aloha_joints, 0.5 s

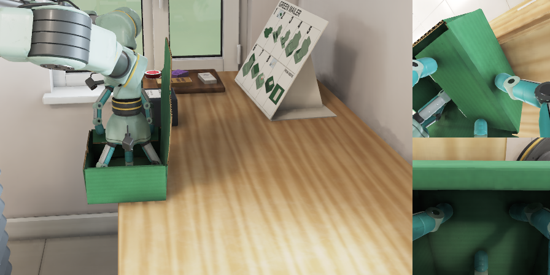R joints 90 17 -114 90 112 -78 -54, 499 -59 797, -1 0 -100, -86 51 1, 74, tips 0 -45 147, 39 23 147, -39 23 146. L joints 67 37 -72 100 -120 89 121, 496 92 858, 0 -43 -90, 2 90 -43, 85, tips 0 27 146, 55 -31 146, -53 -31 151. Torso joints 337. Base. Camera 495 -1341 1355, 12 93 -34, 99 -13 0
[1.170, 0.652, -1.257, 1.752, -2.102, 1.555, 2.112, 0.60, 0.000, 0.027, 0.146, 0.055, -0.031, 0.146, -0.053, -0.031, 0.151, 1.564, 0.294, -1.984, 1.575, 1.954, -1.362, -0.939, 0.52, 0.000, -0.045, 0.147, 0.039, 0.023, 0.147, -0.039, 0.023, 0.146, 0.337, 0.000, 0.000, 0.000]

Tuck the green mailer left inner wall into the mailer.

[1.235, 0.592, -1.351, 1.734, -2.193, 1.638, 2.156, 0.59, 0.000, 0.027, 0.147, 0.055, -0.031, 0.146, -0.052, -0.030, 0.151, 1.544, 0.293, -1.991, 1.571, 1.924, -1.346, -0.934, 0.56, 0.000, -0.045, 0.147, 0.040, 0.024, 0.148, -0.046, 0.024, 0.148, 0.337, 0.000, 0.000, 0.000]
